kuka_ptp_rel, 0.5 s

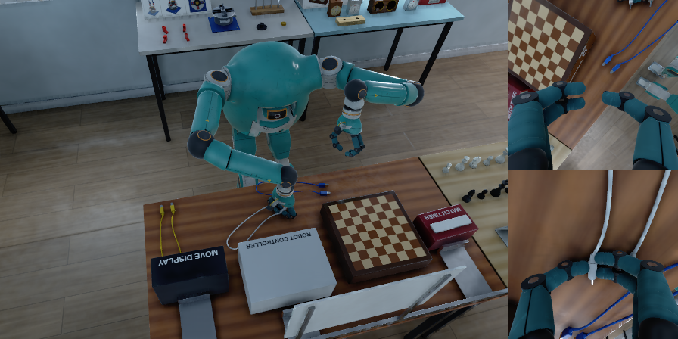R joints 116 49 -91 93 96 -75 -145, 524 -74 -1, -3 1 -100, -83 -55 1, 6, tips 0 -13 129, 12 10 130, -12 10 130. L joints 108 71 -44 125 95 -103 106, 458 162 214, 29 -6 -95, -85 -47 -23, 21, tips 0 20 129, 12 -18 130, -12 -18 130. Torso joints 366. Base. Camera 1205 -377 1178, -60 17 -78, 24 97 2

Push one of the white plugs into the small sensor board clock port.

R: PTP_REL {A1 1.27, A2 1.59, A3 0.37, A4 1.42, A5 0.06, A6 -0.37, A7 3.10}
R: GRIP(0.0)
R: SET_thumb({thumb_x 0.0, thumb_y 1.0, thumb_z -0.2})
R: SET_middle({middle_x 0.0, middle_y -1.2, middle_z -0.2})
L: PTP_REL {A1 2.80, A2 -0.75, A3 -4.25, A4 -0.24, A5 0.11, A6 1.95, A7 1.92}
L: GRIP(20.9)
